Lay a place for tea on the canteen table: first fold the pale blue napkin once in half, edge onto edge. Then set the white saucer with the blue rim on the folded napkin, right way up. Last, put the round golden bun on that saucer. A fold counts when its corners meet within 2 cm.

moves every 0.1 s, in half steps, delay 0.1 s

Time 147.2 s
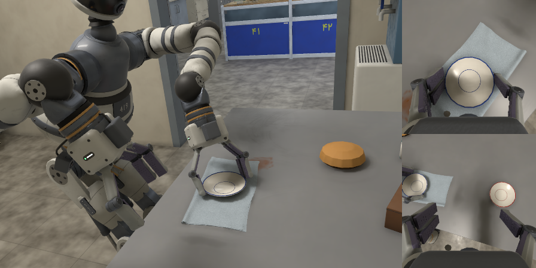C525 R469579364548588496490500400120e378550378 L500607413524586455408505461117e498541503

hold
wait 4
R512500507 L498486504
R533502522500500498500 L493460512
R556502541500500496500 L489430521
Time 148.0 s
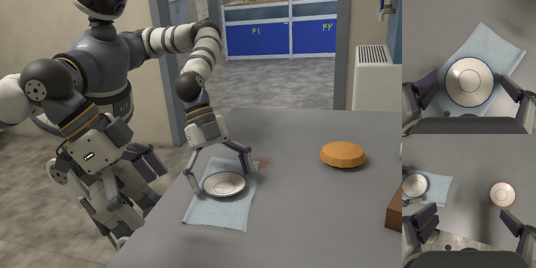C525 R471579364548588496490500400120e380548377 L500605413524586455408505461119e499539504

R575504558500500494500 L487408529e510442530
R590504567502498494500e563456489 L494402542e516440541
R600504573502498492500e578460490 L507412566504496502500e523446559
R604504577504498492500 L523438593510494503500e528452575
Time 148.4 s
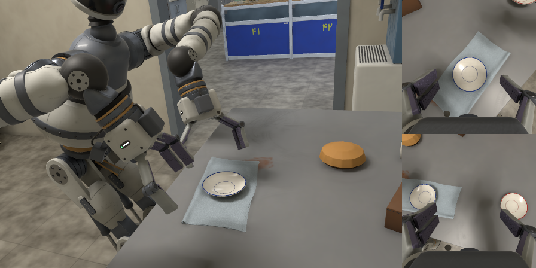C525 R485580375550586496490501400120e392540375 L498588420524586454408505461119e501528512

R606502579503500490500 L534464612512492503500e533464586
R604504577501500490500 L540488622514490503500e533476594
R604504577501500490500 L545496626516488501500e529484597
R606504579501498490500 L545500628516488503500e523488599
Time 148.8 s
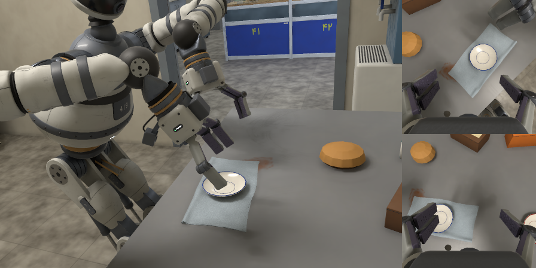C525 R505581390554584497490502401120e411532377 L504582441525589461410507456119e507522530

R604502579501498490500e604468531 L545498628516488503500e517492601
R604502579501500490500 L545498628516490503500e511494602
R604502577501500490500 L543498626516490503500e503494600
R604504577503500490500 L542498622516490503500e499502594
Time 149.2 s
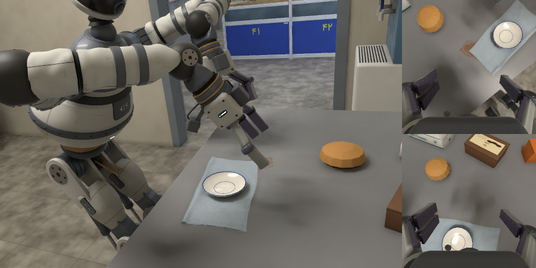C525 R525582405558581498490504401120e431527384 L512581465527592471413510451119e510520550

R604504575 L538500616516488503500
R600502573502500492500 L536498604514490501500
R594502569501500490500 L531498595512492501500
R583506562501500490500 L528498583510492501500
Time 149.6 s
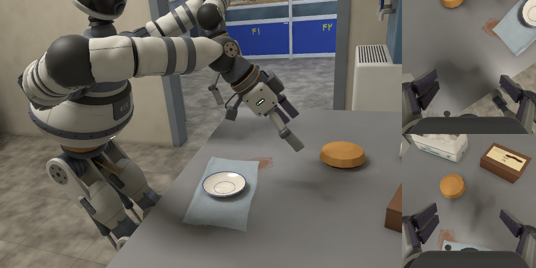C525 R545583420561579499490506401120e449528396 L519581487527594480417513446119e508521567

R575510552502500492500 L524498573510494501500e489512553
R564518541500500492500 L521500561508494502500
R556530531 L519500551508496502500
R541536520 L514500537506496500500
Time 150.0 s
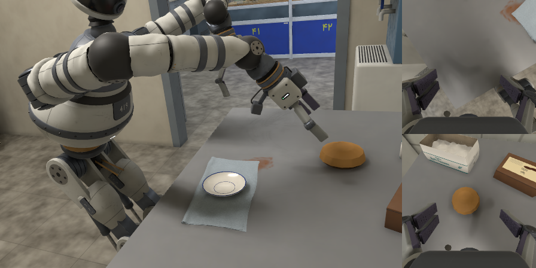C525 R557585428564577500490508401120e458530405 L523580499527595485418514444119e506523575

R529538511 L507500520
R516528503
R508516500
hold
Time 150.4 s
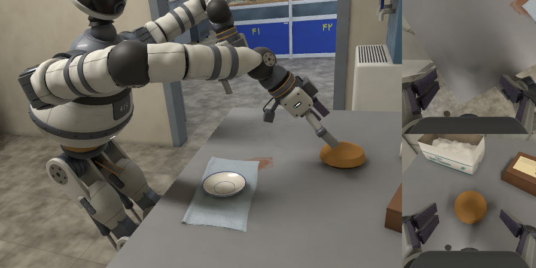C525 R563592431565576499490507401120e463536410 L524580504527595488419516443119e505523578

hold
hold
R510516497e506522504
R518530497
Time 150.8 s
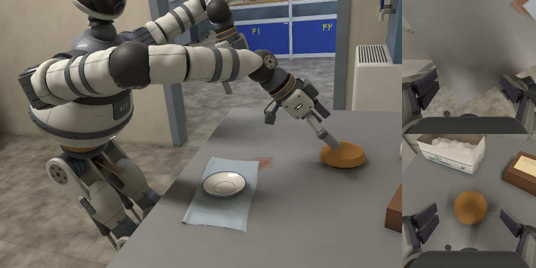C525 R564592431566575499491507401120e463536410 L524580504527595488419516443119e505523578

R524546499
R526544499
R524542499
R522536497
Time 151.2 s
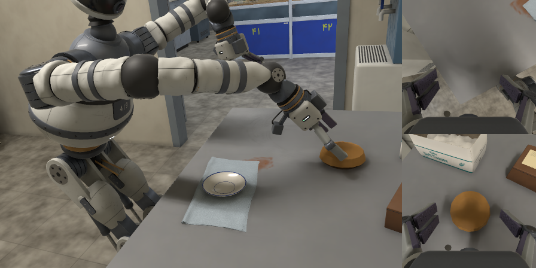C525 R569601431565576500491507401120e467544415 L524580504527595488419516443119e505523578

R518528497
R512522499
R506512498
R502506500
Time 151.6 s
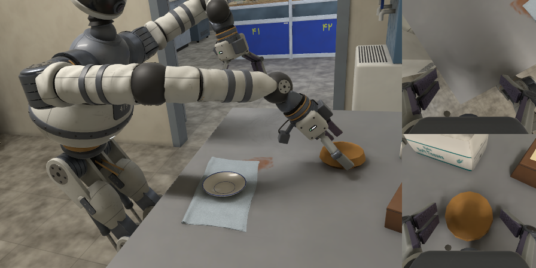C525 R571605431565576500491507401120e469548418 L524580504527595488419516443119e505523578

hold
hold
R502500502500500500466
hold
R502500502
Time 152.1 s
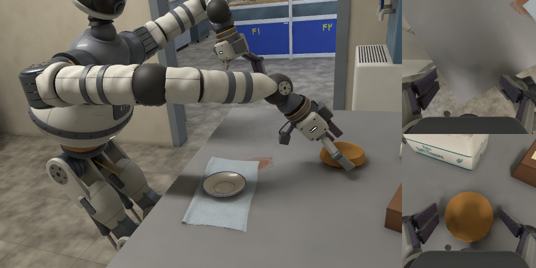C525 R572605431565576499491507401120e469548419 L524580504527595488419516443119e505523578

hold
hold
hold
hold
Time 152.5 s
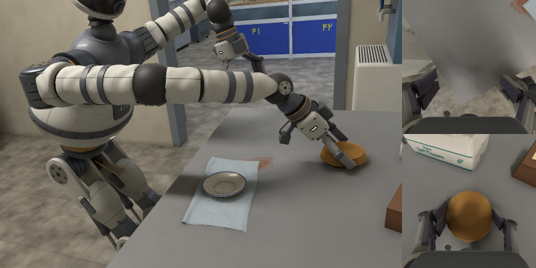C525 R572605431565576499491507401087e469548419 L524580504527595488419516443119e505523578

R500498500
R500478500
R496456498
R480434495500502500500
R457430490500504500500e467442448
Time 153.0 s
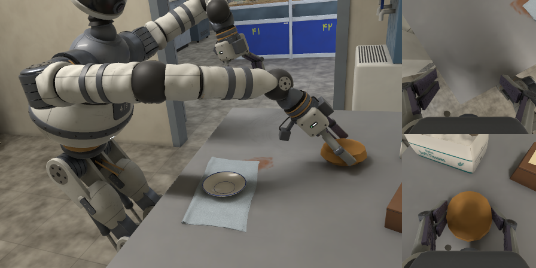C525 R571600431566576499490507401087e468543417 L524580504527595488419516443119e505523578

R429444482500506500500
R405468477502508500500
R388486474502510502500
R384492474500510502500e424462428
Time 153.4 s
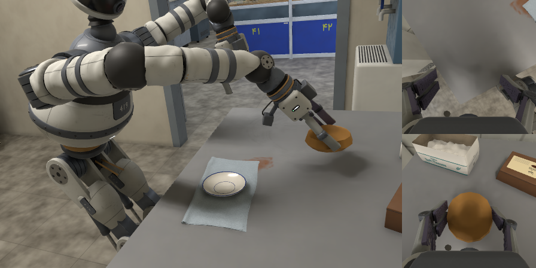C525 R557591427567575496486508401087e456531402 L524580504527595488419516443119e505523578

R386496474500510504500
R386496474500510504500
R386496474500510504500
R386494474500512502500
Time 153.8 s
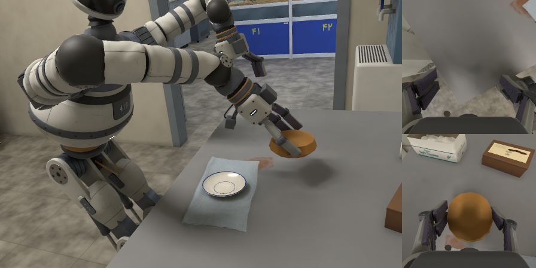C525 R538589422566575492480508402087e445527392 L524580504527595488419516443119e505523578

R390496474502512502500
R399496475502510502500
R409498479500508504500e428512468
R419500482500508504500e437512475
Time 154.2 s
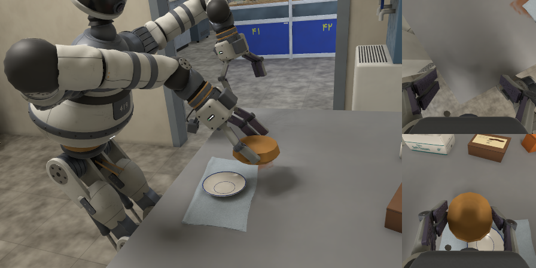C525 R514588417566574488473509404087e425527382 L524580504527595488419516443119e505523578

R431508484500508504500e447514481
R443518487500506502500
R461528490
R478532493
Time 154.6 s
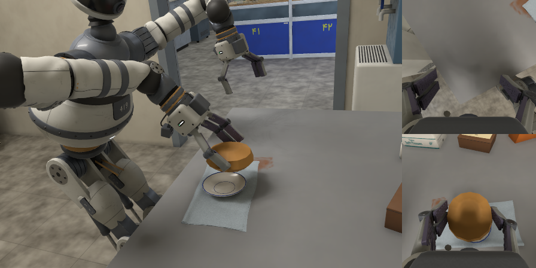C525 R502590414564575485469508405087e416530378 L524580504527595488419516443119e505523578

R492522496
hold
hold
hold
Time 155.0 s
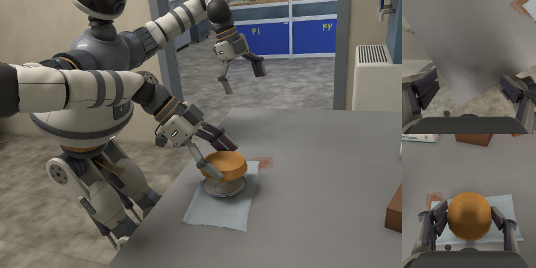C525 R500593413564575485468508405087e415531378 L524580504527595488419516443119e505523578

R500516500
R498530500500502500500
R498538500
R498534500
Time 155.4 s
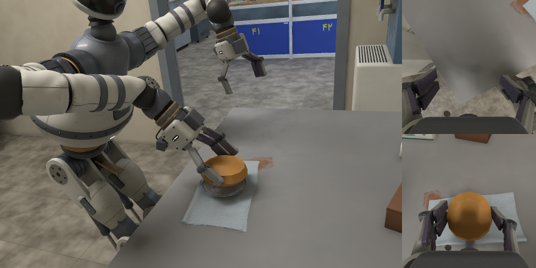C525 R500597413564575485468508406087e416532378 L524580504527595488419516443119e505523578

R498528500
R498520500
R498512500
hold
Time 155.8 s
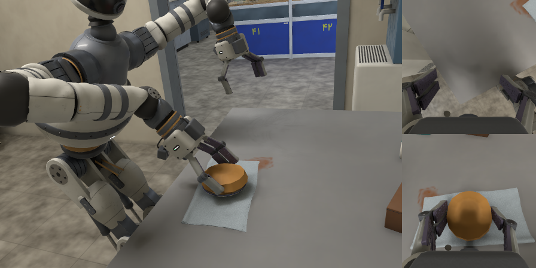C525 R500602413564575484468508406087e418535377 L524580504527595488419516443119e505523578

hold
hold
R500500500500500500533
hold
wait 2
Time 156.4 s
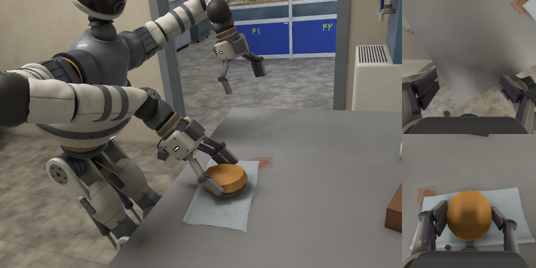C525 R499602413564575484468508406087e418535377 L524580504527595488419516443119e505523578

hold
hold
hold
hold
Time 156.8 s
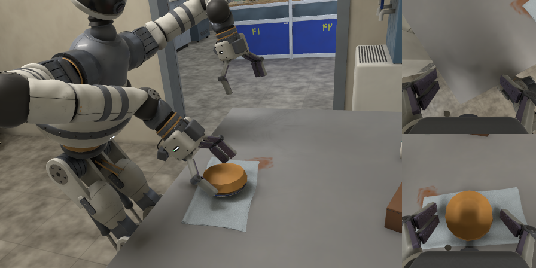C525 R499602413564575484468508406120e418535377 L524580504527595488419516443119e505523578

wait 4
R494488502
R484464505
R472436503
R462418498
R457412484
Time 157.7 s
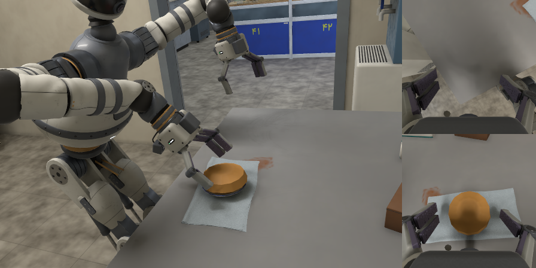C525 R497596414564575485468508406120e414533377 L524580504527595488419516443119e505523578

R458414466e415516492
R461424452e422538494
R465436444e432542498
R471446447e444530501
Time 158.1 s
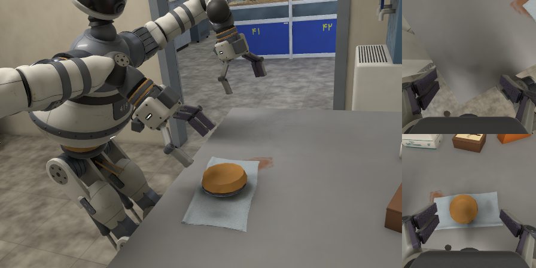C525 R489580409564575485468508406120e398535376 L524580504527595488419516443119e505523578

R476454453e458524502
R480462459
R482468465
R487476475
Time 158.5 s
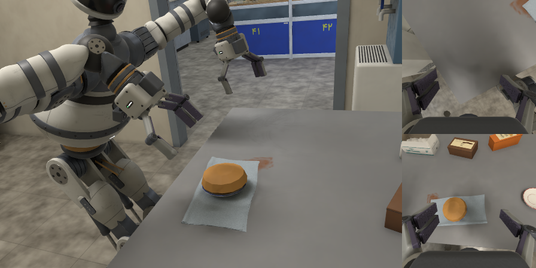C525 R483570399564575485468508406120e389540376 L524580504527595488419516443119e505523578

hold
hold
hold
hold
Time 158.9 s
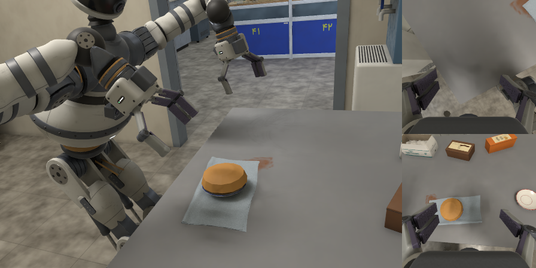C525 R482567396564575485468508406120e386541376 L524580504527595488419516443119e505523578

hold
hold
hold
hold
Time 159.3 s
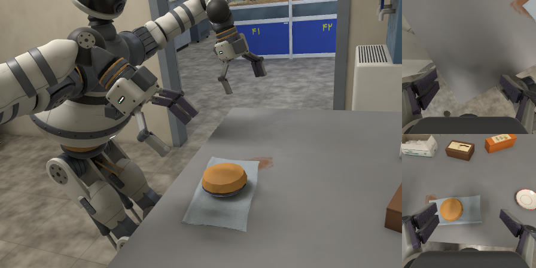C525 R482567396564575484468508406120e387541376 L524580504527595488419516443119e505523578

hold
hold
hold
hold
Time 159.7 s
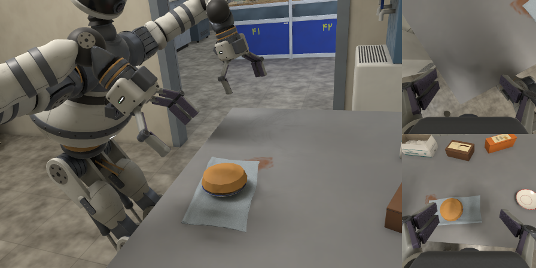C525 R482567396564575484468508406120e387541376 L524580504527595488419516443119e505523578

done
